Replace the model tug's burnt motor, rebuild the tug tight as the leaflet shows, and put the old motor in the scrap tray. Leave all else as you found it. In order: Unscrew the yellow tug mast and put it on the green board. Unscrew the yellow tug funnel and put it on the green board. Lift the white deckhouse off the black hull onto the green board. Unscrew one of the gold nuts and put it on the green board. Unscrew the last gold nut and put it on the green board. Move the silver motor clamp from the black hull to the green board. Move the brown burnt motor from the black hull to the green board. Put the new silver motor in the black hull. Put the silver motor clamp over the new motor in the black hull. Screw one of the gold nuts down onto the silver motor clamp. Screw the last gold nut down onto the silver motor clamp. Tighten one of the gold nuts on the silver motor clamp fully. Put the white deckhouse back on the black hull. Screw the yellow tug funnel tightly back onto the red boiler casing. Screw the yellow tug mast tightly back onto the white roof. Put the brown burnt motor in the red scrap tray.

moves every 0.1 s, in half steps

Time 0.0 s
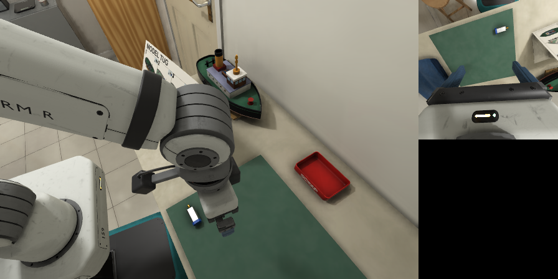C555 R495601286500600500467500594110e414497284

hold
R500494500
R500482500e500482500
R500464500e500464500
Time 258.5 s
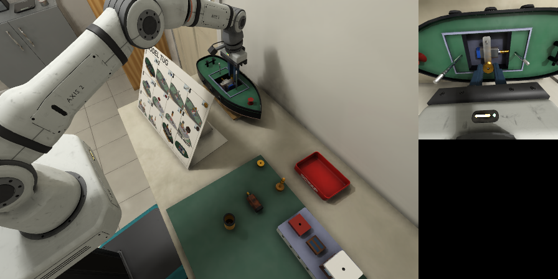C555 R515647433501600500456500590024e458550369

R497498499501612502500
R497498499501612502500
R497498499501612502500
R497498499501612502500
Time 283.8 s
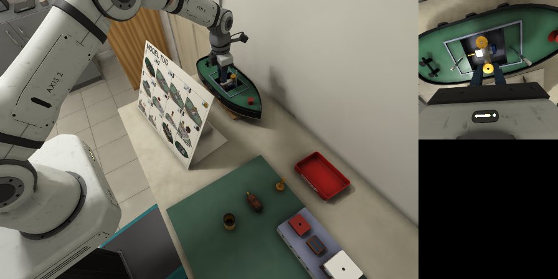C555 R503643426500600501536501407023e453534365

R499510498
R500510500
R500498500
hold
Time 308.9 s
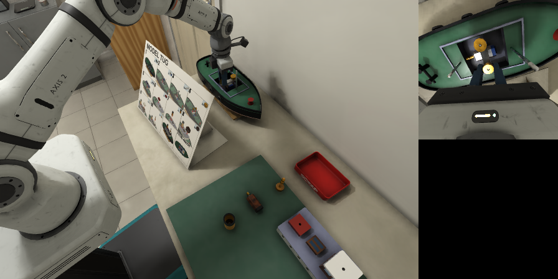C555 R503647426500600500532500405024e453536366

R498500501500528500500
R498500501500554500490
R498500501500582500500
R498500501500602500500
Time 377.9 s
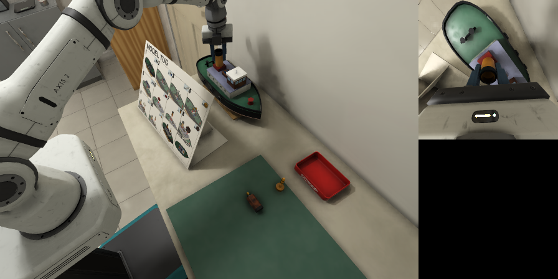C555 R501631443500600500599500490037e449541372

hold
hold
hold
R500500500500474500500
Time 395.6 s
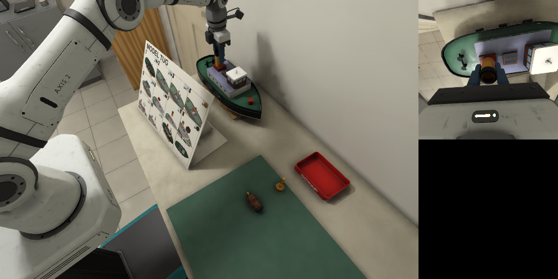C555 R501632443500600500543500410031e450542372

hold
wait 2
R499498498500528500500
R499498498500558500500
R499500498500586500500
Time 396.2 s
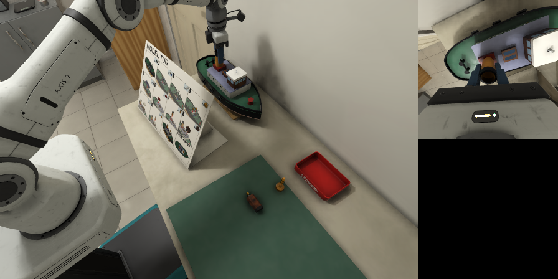C555 R501632443500600500525500403031e449541372

R499500498500604500500
R499500498498612501500
R500500500498614501500
R500500500498614501500
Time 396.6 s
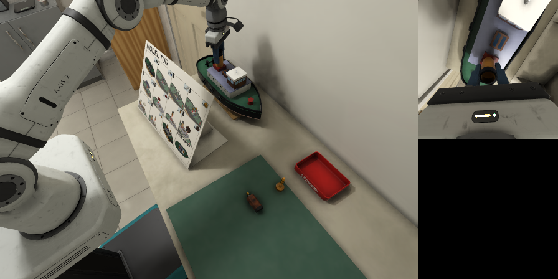C555 R501632443500600501442501418031e449541372

R500500500498616501500
R500500500498616501500
R500500500498614501500
R500500500499614503500
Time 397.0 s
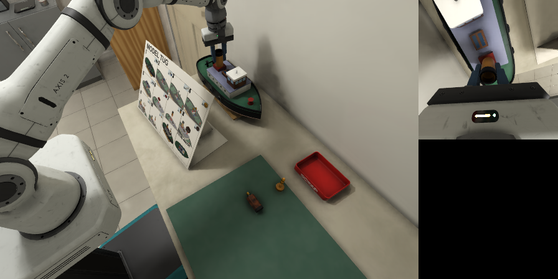C555 R501632443501600501403501476031e449541372

R500500500499616503500
R500500500499616503500
R500498500499614503500
R500500500499614503500
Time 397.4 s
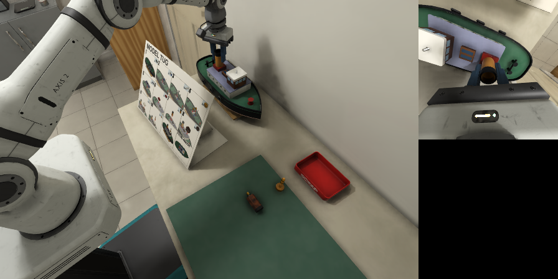C555 R501632443501600500422501563031e449541372

R500500500499616503500
R500500500499616503500
R500498500499610503500
R502500499501584502500
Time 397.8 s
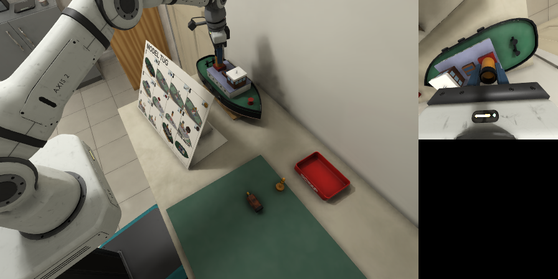C555 R501632443501600500490500599031e449541372

R502500499501554502500
R502500499501530502500
R502500499501518502500
R502500499501512502500
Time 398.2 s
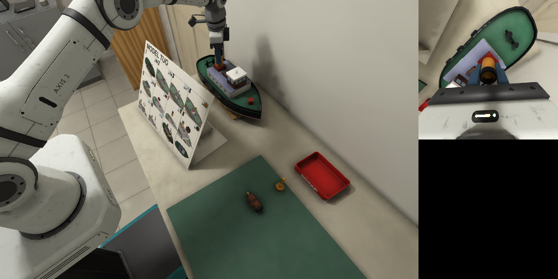C555 R501632443501600500511500599031e449541372

R502500499501512502500
R502498499501512502500
R502498499501512502500
R502498499501512502500
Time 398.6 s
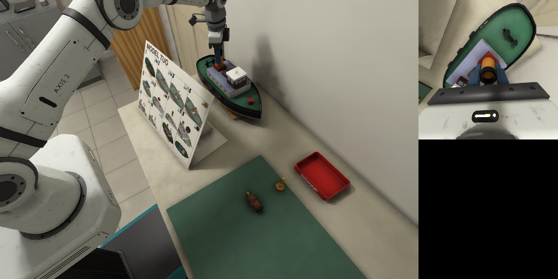C555 R501632443501600500520500598031e449541372

R502498499501512502500
R502498499501512502500
R502498499501512502500
R502498499501510502500
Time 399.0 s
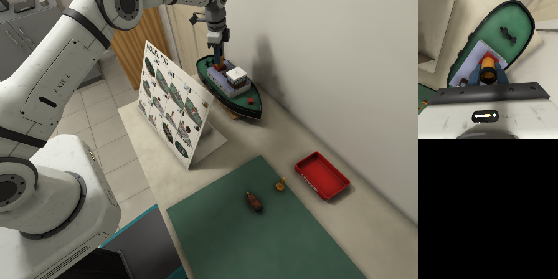C555 R501632443501600500528500596031e449541372

R502498499501510502500
R502498499501512502500
R502498499501512502500
R502498499501512502500
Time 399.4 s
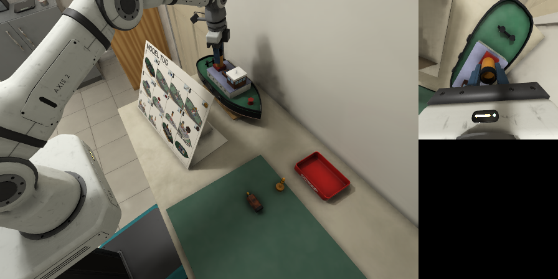C555 R501632443501600500536500593031e449541372

R502498499501512502500
R502498499501512502500
R502498499501512502500
R502498499501512502500
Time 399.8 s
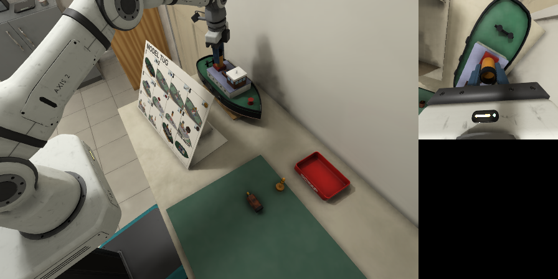C555 R501632443500600500544500590031e449542372

R502498499501512502500
R502498499501512502500
R502498499501512502500
R502498499501512502500
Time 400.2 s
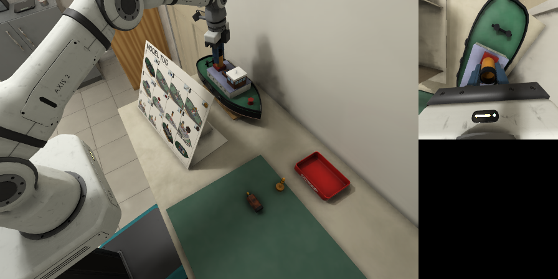C555 R501632443500600500552500586031e449542372

R502498499501512502500
R502498499501512502500
R502498499501512502500
R502498499500512500500
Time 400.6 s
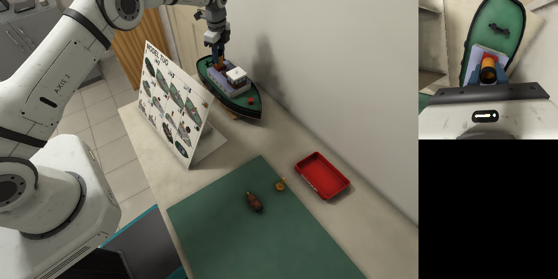C555 R501632443500600500559500581031e449542372

R502498499500512500500
R502498499500512500500
R502498499500512500500
R502498499500512500500
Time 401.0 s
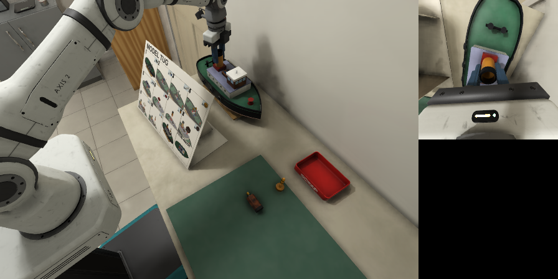C555 R501632443500600500565500576031e449542372

R502498499500512500500
R502498499500512500500
R502500499500512500500
R502500499500512500500
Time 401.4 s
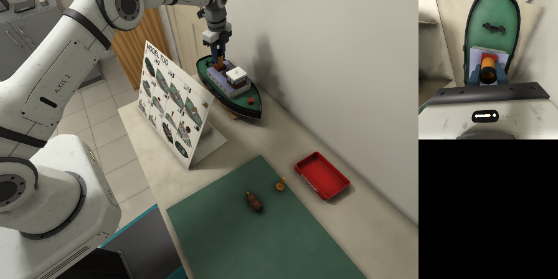C555 R501632443500600500571500570031e449542372

R502500499500512500500
R502500499500512500500
R502500499500512500500
R501500497500514500500
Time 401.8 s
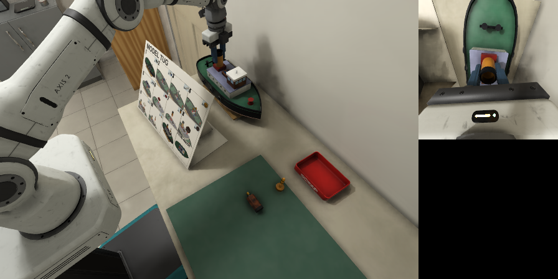C555 R501632443500600500577500564031e449542372

R501500497500514500500
R501500497500512500500
R501500497500512500500
R501500497500512500500
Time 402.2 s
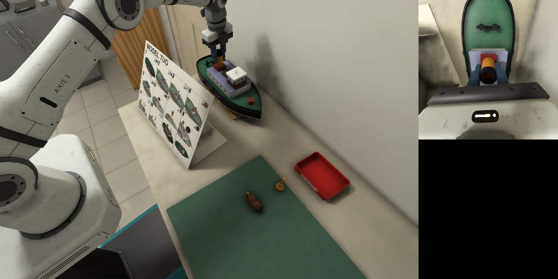C555 R501632443500600500583500556031e449542372

R501498497500512500500
R501498497500512500500
R501498497500512500500
R501498497500514500500
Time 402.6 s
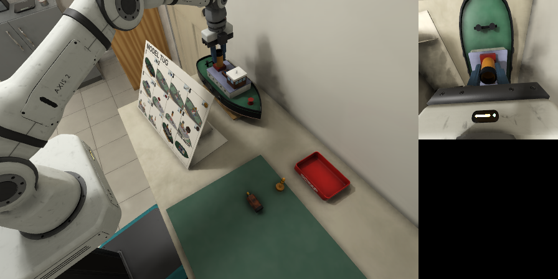C555 R501632443500600500587500549031e449542372

R501498497500514500500
R501498497500512500500
R501498497500512500500
R501498497500512500500
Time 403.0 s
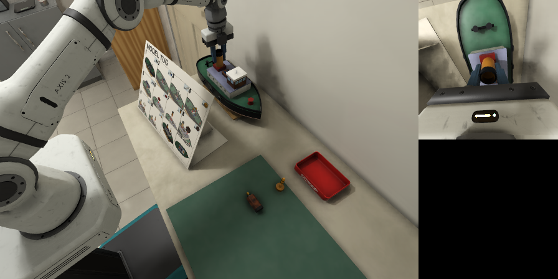C555 R501632443500600500591500541031e449542372

R501498497500512500500
R499498498500498500500
hold
hold
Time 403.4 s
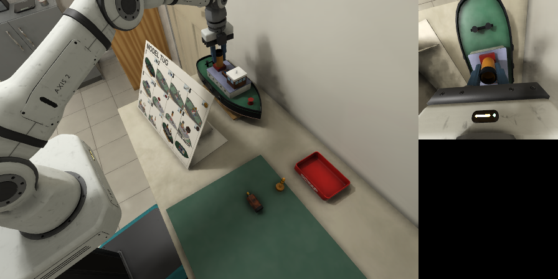C555 R501632443500600500592500540031e449542372

hold
hold
R499498498500512500500
R500498500500528500500
R500498500500536500500
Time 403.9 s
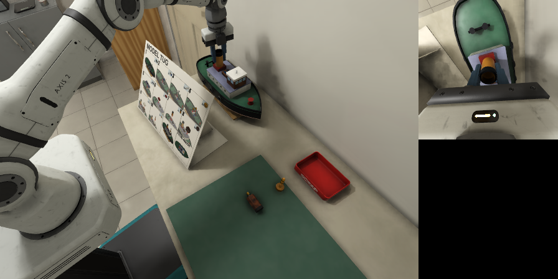C555 R501632443500600500596500529031e449542372

R499498498500534500500
R499498498500522500500
hold
hold
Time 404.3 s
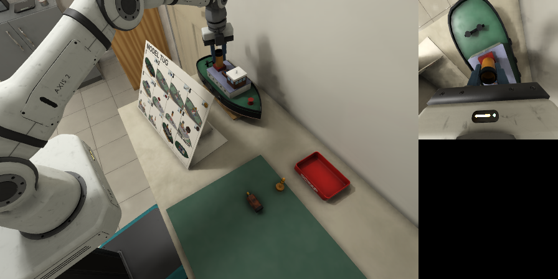C555 R501632443500600500599500517031e449542372

R499498498500502500521
hold
hold
hold
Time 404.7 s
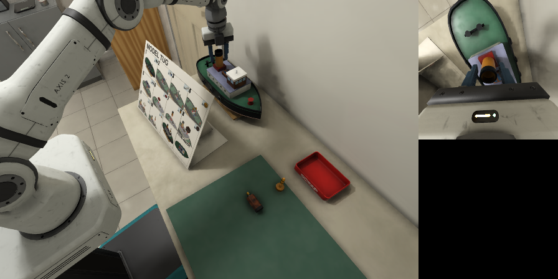C555 R501632443500600500599500516048e449541372

hold
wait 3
R500486500
R500468500
R500440496500498500500
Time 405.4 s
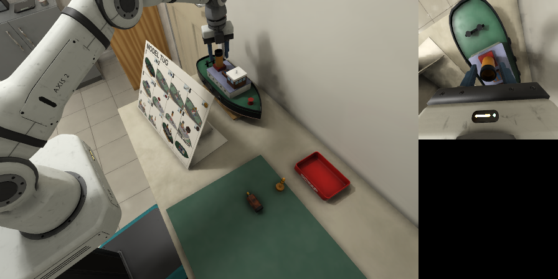C555 R501630443500600500599500516052e449540371

R503426486500494500500
R512428463500486500500
R519446439500478500494
R530470416500470500500
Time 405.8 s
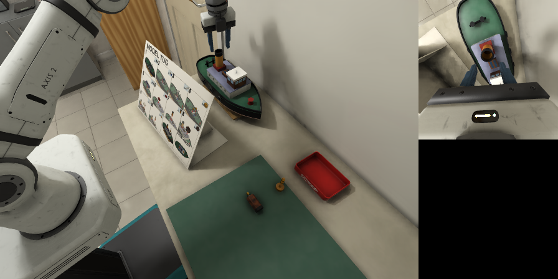C555 R503615436500600500597500525052e448529366

R535490401500464500500
R537508396500460500500
R535518397500460500500
R535526397500462500500
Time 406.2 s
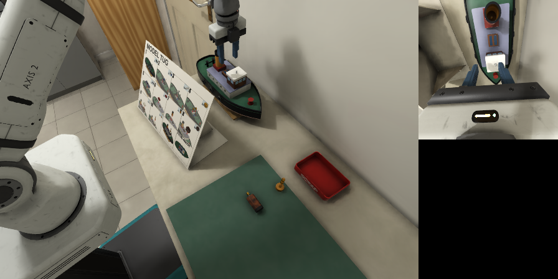C555 R509615418500600501588499547046e451518354

R536530398500462500500
R536532398498462501500
R534532399498462501500
R535532401500462500500
